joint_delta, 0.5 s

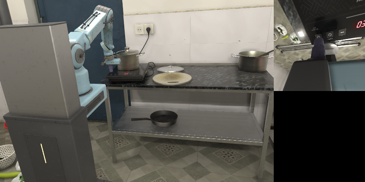R joints 6 64 22 78 -46 43 16, 696 72 515, 14 1 -99, 6 -100 0, 0. Torso joints 585. Base. Camera -830 -574 961, 90 27 -36, 26 -96 -7

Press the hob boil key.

R493517497483500499500500 B500500500
